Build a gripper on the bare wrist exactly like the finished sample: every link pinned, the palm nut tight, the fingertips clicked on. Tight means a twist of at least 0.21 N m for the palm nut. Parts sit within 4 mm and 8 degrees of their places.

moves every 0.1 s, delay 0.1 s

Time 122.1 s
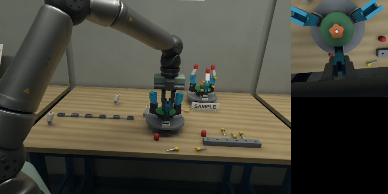C521 R525583438500600500600500495020e456493389

R500504500
hold
hold
R500501500500500500510
R500501500500500500508
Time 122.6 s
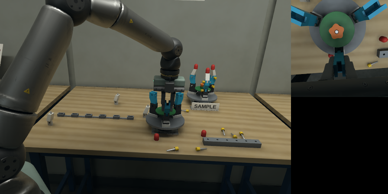C521 R525584438500600500600500495021e456493389

hold
hold
hold
hold
R500495500
R500490500
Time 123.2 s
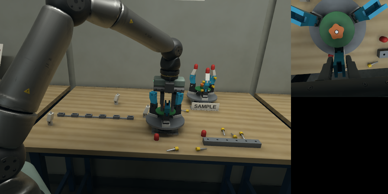C521 R525583438500600500600500495028e456493389

R500479500
R500471499e494495496
R502472498500502500500e494496497
R504479496500506500506
R512489489500517500500
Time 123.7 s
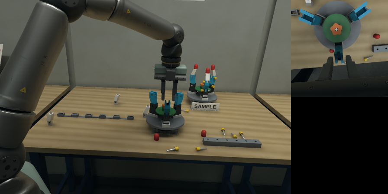C521 R526571437500600500600500491032e453491387

R521499481500528500500
R527512476500535500500
R530523473500540500500
R531533471500542500500
R531540471500541500500
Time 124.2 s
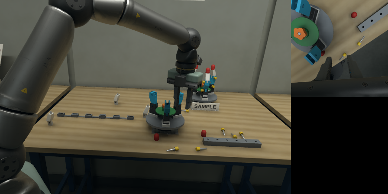C521 R540579423500600500572500430034e460495389

R528543474500538500500
R524542478500532500500
R516539485500521499500e515518512
R508534492500511499500
R502522498
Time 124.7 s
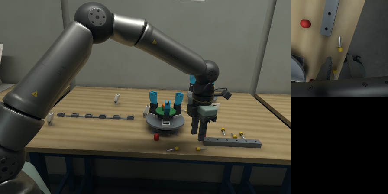C521 R551601413500600500529500404034e470505395

R501511499
R500504500
hold
hold
hold
R500503501
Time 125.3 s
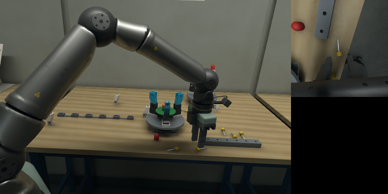C521 R551604413500600500529500404034e471506395

R500507501
R500513500
R500517500
R500514500
R500508500
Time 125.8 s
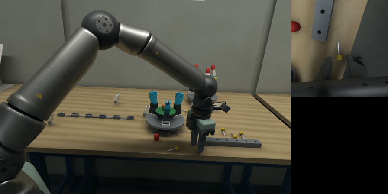C521 R551610413500600500529500404034e473508396

hold
hold
R499500500
hold
R500500500500500500466
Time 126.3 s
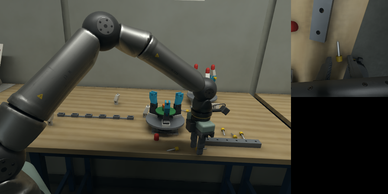C521 R551611413500600500529500404034e473509397

hold
hold
hold
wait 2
R500497500
R500490500
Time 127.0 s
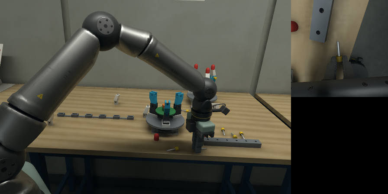C521 R551610413500600500529500404013e473508396

R500477500
R499464501
R496455503500501500500
R490451506500503500500
R476451515501506498500
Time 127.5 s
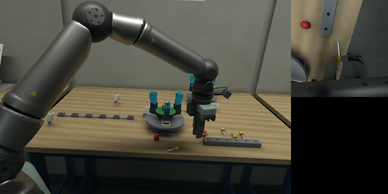C521 R549591414501600500526500404013e466501392

R462452524501509497500e456474495
R452458530500510496500
R449468533500511496500
R448482533500512495500
R450493531500512496500
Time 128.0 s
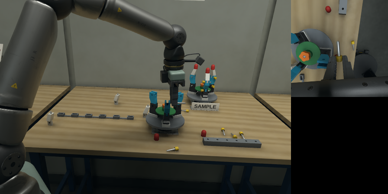C521 R521571432510599500505500400013e442488389

R459501525500510497500
R470507518500507497500
R484519510
R494530504500501500500
R500535501
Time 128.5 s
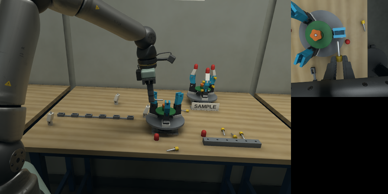C521 R510579439513599499496499400013e434488390

R500534500
R500525500
R500513500
R499505500
hold
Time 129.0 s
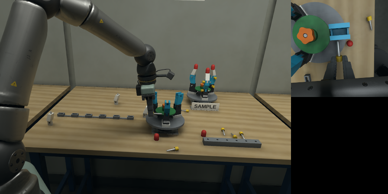C521 R510590439513599499496500400013e436490394

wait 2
R501499500
R502499500
R504500500
R505500500
R505500500
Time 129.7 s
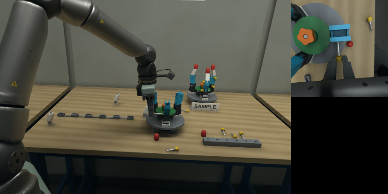C521 R511590439513599499496500400013e437491395

R505500499
R505500500
R505500500
R505500500
R505500500
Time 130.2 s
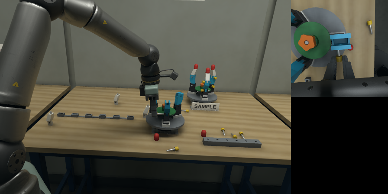C521 R514590439513599499496500400013e438491396

R506500500
R506500500
R505500500
R504500500
R505500500
